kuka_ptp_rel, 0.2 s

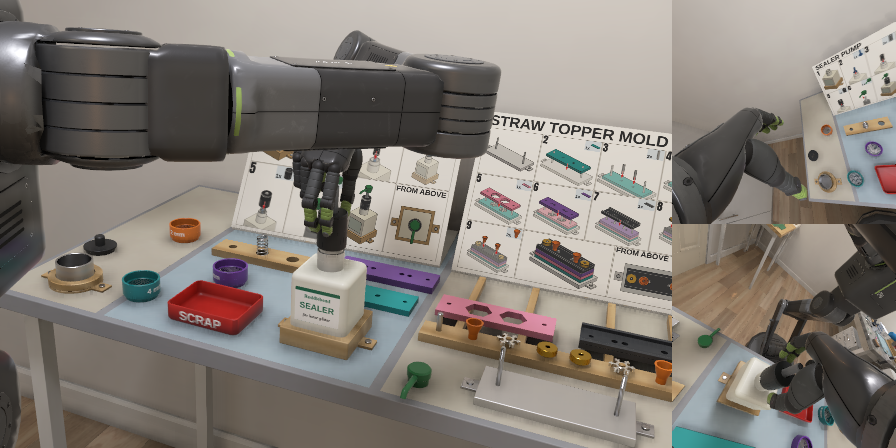R joints 83 66 -83 85 115 -116 -131, 357 -409 185, -1 1 -100, -91 42 1, 58, tips 15 10 124, 24 83 126, 6 84 125, -10 41 64, -22 40 57. L joints 102 -8 -50 69 46 -115 57, 498 -81 471, 0 0 -100, -100 0 0, 96, tips 15 12 123, 21 -106 124, 4 -106 125, -13 -107 122, -28 -104 102. Torso joints 322. Camera -523 -413 516, 93 0 -36, 2 -100 5

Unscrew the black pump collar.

R: PTP_REL {A1 -0.45, A2 1.61, A3 0.73, A4 -0.08, A5 2.01, A6 2.84, A7 5.84}
R: GRIP(58.3)
R: SET_ring({ring_x 0.4, ring_y 0.0, ring_z 1.0})
